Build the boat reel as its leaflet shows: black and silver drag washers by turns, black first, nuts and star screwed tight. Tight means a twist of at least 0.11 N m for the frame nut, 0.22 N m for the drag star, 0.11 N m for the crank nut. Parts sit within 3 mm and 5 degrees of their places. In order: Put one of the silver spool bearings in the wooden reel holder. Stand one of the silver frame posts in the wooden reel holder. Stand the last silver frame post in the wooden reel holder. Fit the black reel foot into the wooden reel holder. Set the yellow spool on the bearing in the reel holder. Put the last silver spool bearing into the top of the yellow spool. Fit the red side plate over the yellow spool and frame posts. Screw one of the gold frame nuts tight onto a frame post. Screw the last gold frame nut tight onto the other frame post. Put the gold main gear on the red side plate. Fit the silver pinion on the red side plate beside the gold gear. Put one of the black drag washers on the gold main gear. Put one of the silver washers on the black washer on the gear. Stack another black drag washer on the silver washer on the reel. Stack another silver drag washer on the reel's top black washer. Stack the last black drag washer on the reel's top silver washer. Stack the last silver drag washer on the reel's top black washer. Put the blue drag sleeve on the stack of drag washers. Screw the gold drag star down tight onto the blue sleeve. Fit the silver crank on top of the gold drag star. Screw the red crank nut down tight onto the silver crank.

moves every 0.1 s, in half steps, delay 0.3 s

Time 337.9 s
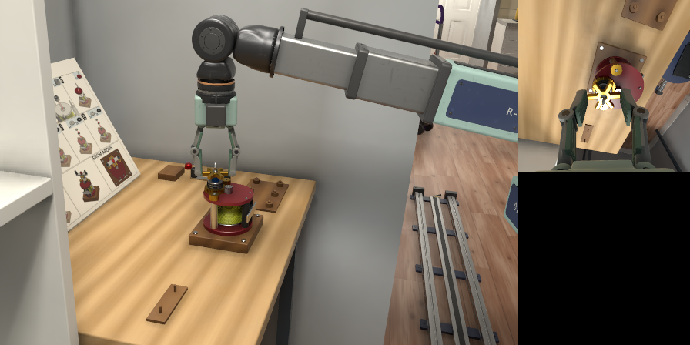C522 R486588472501600502600499508047e510535469

R500480502
R501464508500498500500
R497478540500482500500
R493510574498464500470
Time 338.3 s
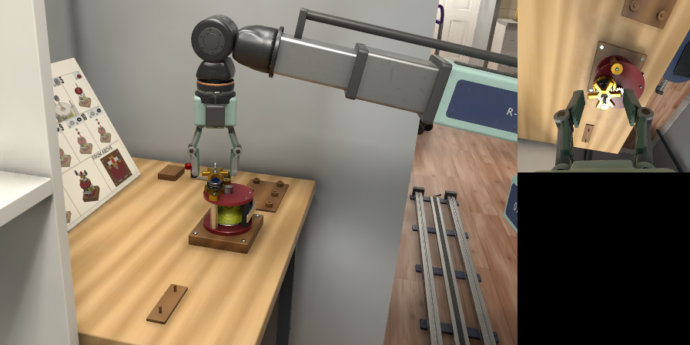C522 R485588472501600502600499507055e509534468

R489538602498448500500
R487548611498438500500
R486550615500432500500
R484554617500428498500
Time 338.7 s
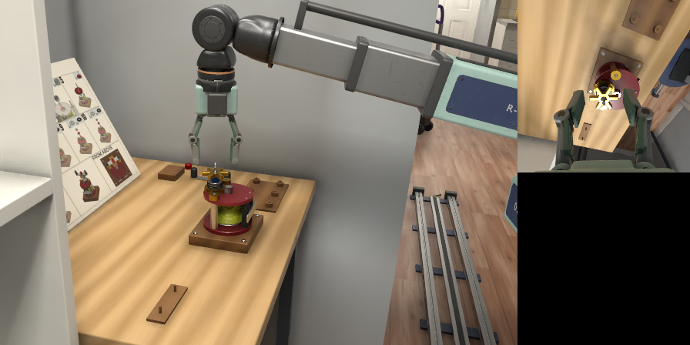C522 R485584478500600501599499516055e509532474

R484552617500428498500
R484550617500426500500
R486548617500428500500
R488550618500430500500
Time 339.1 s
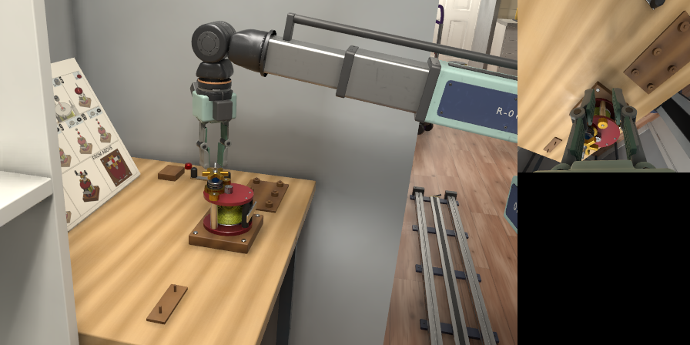C522 R483593498501600500585499553025e506539491

R487550611500436500500
R487546601500444500500
R488538579500458500500
R492526556502472500500
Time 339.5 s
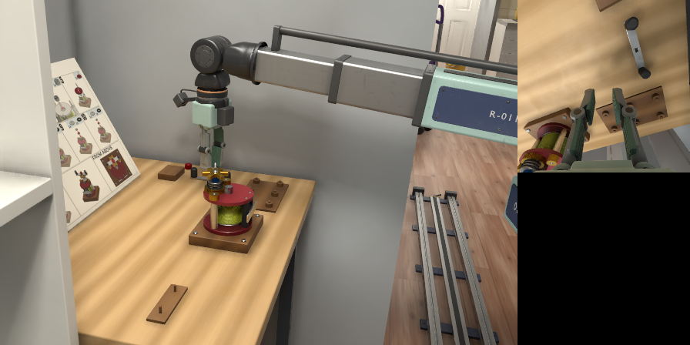C522 R481602519501600500554500584025e503547510

R497516530502484500500
hold
hold
R500500500
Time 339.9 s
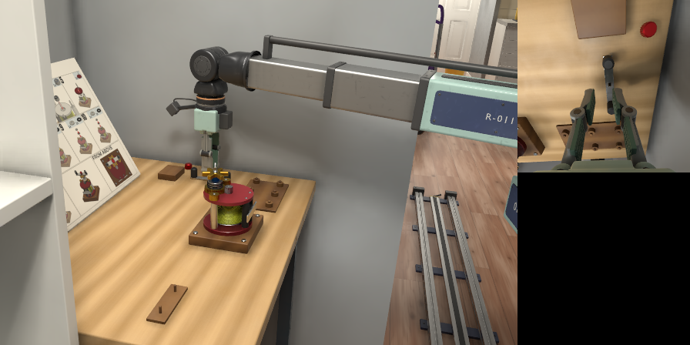C522 R479609535501600500528500596025e500553524

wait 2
R500506500
R500514500
R500528500
R500534500
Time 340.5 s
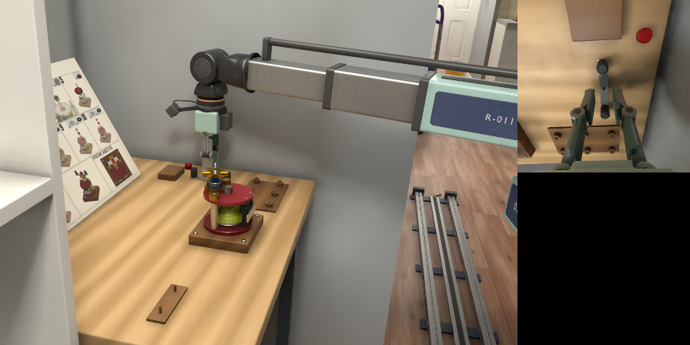C522 R479610536501600501525499597025e500554525

R500530500
R500520502
R500510502
R500504502500498500484
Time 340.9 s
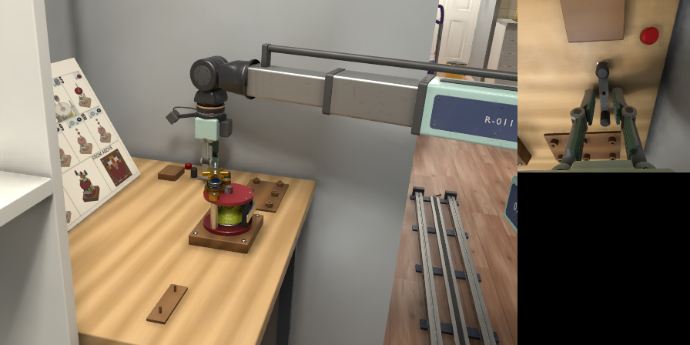C522 R479615536501600500525499597025e500557525

hold
hold
hold
hold
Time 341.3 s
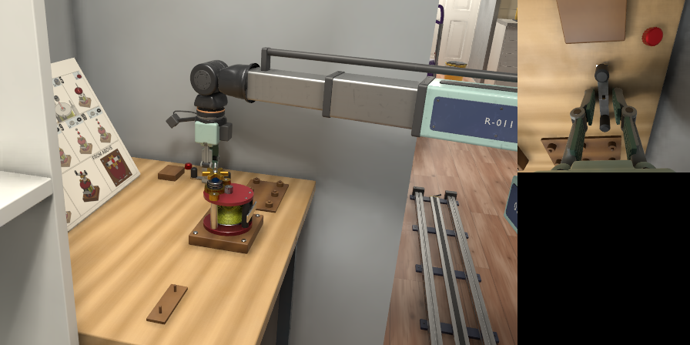C522 R479617536501600500524499597025e500559525

hold
R500502500500502498495
hold
R502498500500500500500
R503486492500494500500
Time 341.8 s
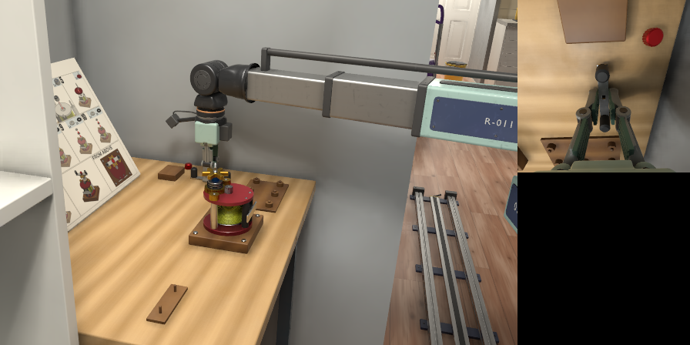C522 R479617536501600500524499597014e500559525

R506468479500486500500
R507448448500468500500
R509436424500450500500
R510428404498434500500
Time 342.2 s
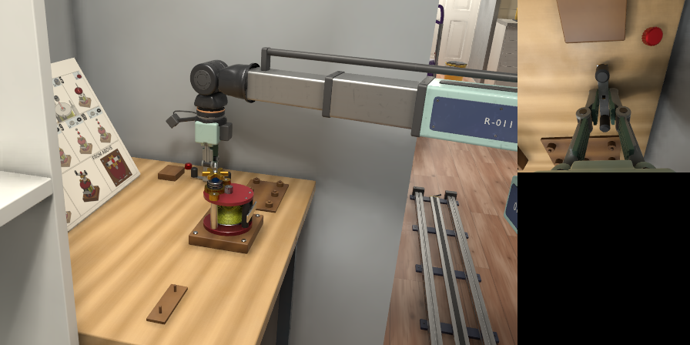C522 R479616536501600501524499597014e501559525

R512424396498424500500
R513420391498418500500
R514420387500414500500
R514422385500410500500
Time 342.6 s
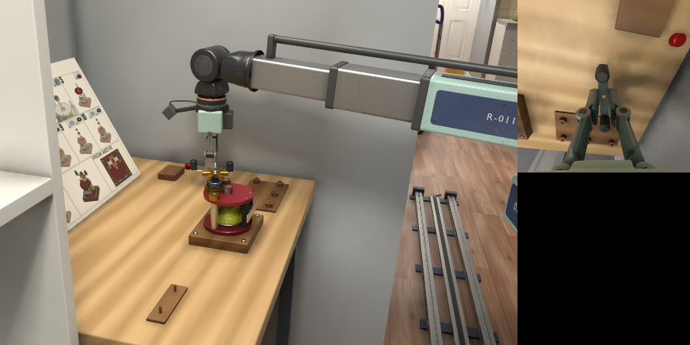C522 R480604523501600501491499600014e503547510

R514426383500410500500
R515430381498412500500
R515434379498414500500
R514446383498420500500
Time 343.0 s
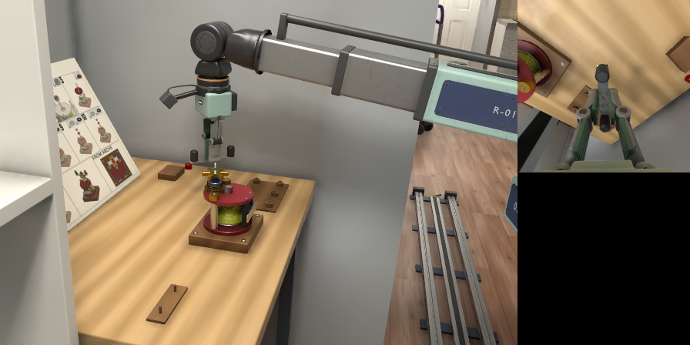C522 R482592505500600501448499585014e505538497

R514464395498430500500
R511490423500450500500
R508510455500470500500
R503516480500486500500
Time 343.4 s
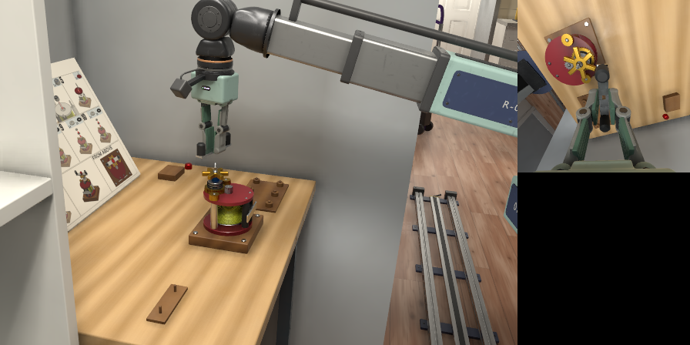C522 R484580484500600501412499547014e508528479

hold
hold
R500500500
hold
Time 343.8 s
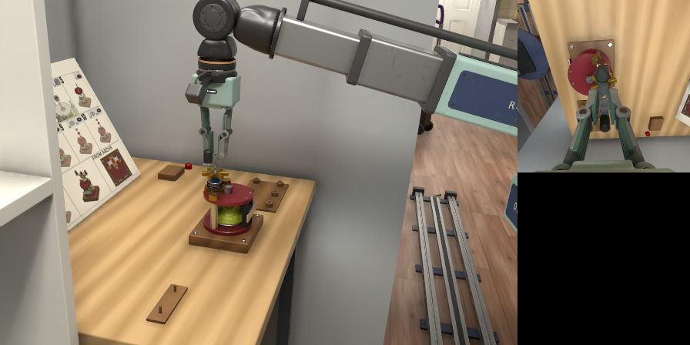C522 R485580474500600501403500525014e510528470

hold
R500502500
R500504498
R500508498
R500510500
R500512500
R500514502
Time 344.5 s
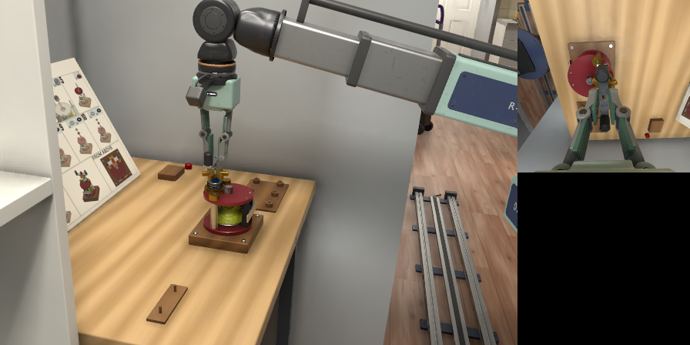C522 R485580473500600501403500524014e510528469

R500514500
R500514502
R500514500
R500512500
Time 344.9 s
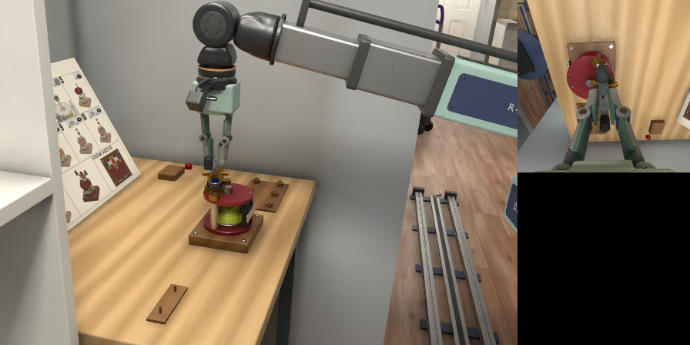C522 R485582473500600501403500524014e510530469

R500512500
R500500500
hold
hold
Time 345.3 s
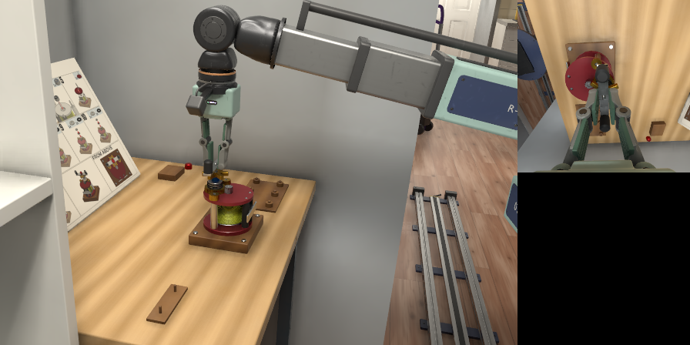C522 R485584473499600501403499524014e510531469

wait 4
R500502500
hold
hold
R500502498
hold
R500504498
hold
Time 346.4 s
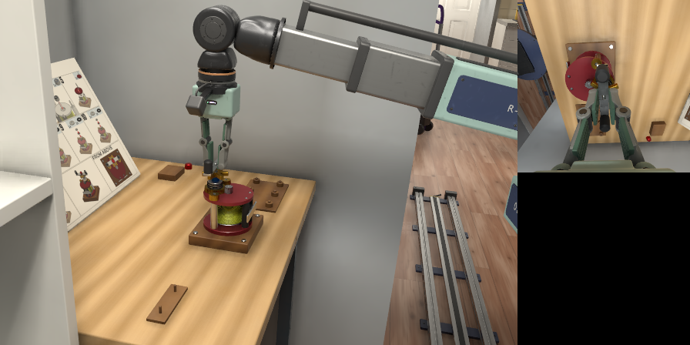C522 R485584473500600501403499524014e510531469

hold
R500504500
R498508502
hold
hold
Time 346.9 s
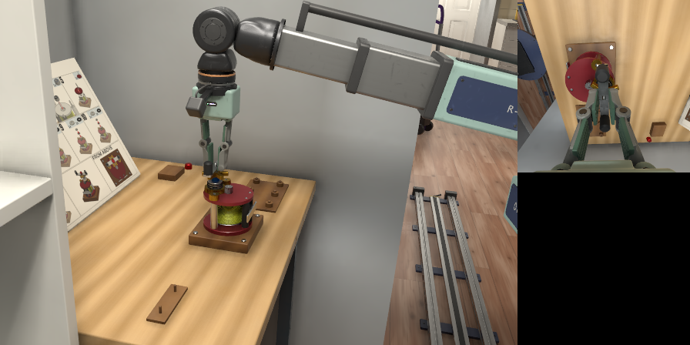C522 R485584473500600501403500524014e510532469

R500502500500500500514
R500502500500500500506
hold
R500502500
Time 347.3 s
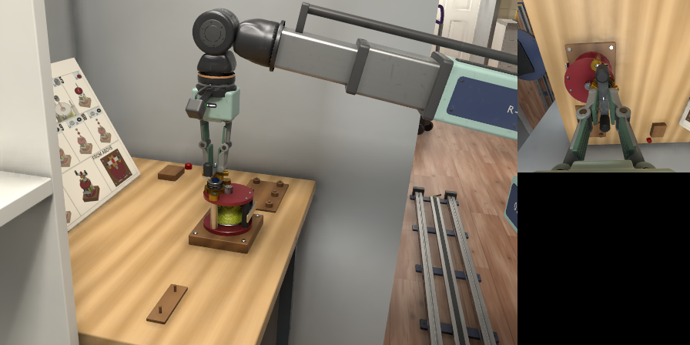C522 R485585473500600501403500524014e510532469

R500500500
R500484502
R498462502500500500510
R495436517502516502500
R492418537504538503500
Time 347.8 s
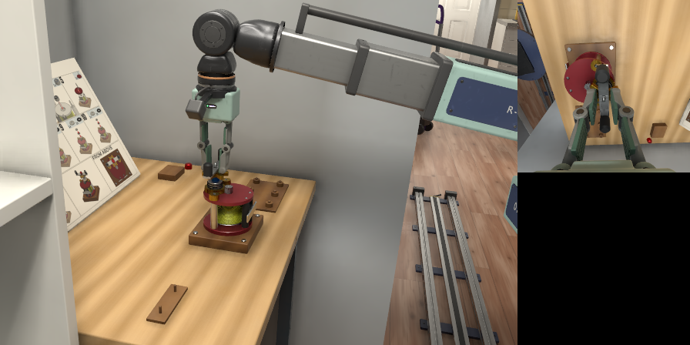C522 R485585473500600501403500524020e510533469

R484430568506566503500
R477458596505586505500
R471496611507598505500
R468522614507602507500
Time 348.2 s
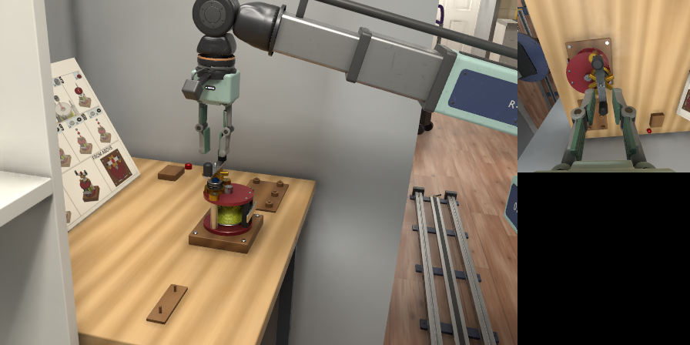C522 R484574477499600502407498537030e509521473

R467540610507604509500
R467550608506604511500
R469554606506604513500
R471558607508604514500
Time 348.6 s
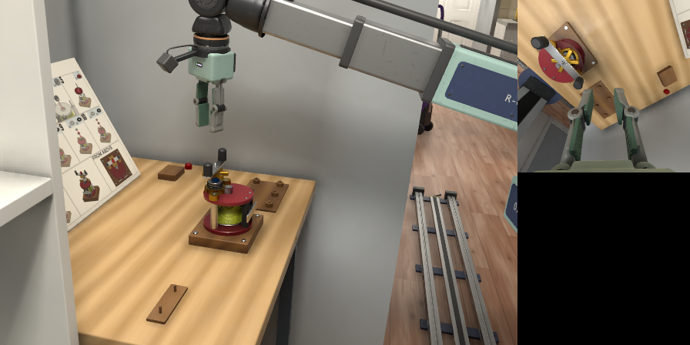C522 R480572494498600506438494578030e505521484

R471560607507604515500
R472564605505604517500
R470566604505602519500
R468568602505600519500
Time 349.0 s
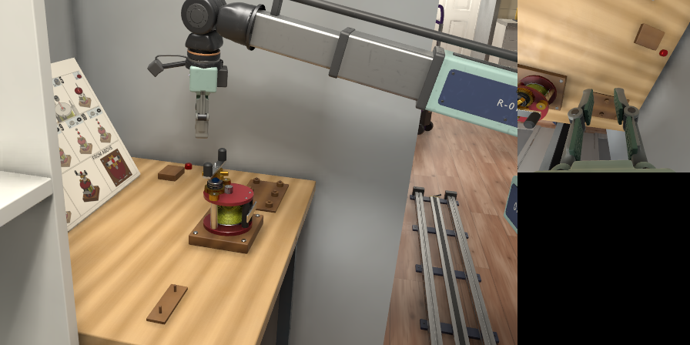C522 R475581513497599512497488599030e500529499

R468572602504596521500
R470574602503592521500
R475570595503582521500
R480564582503568517500
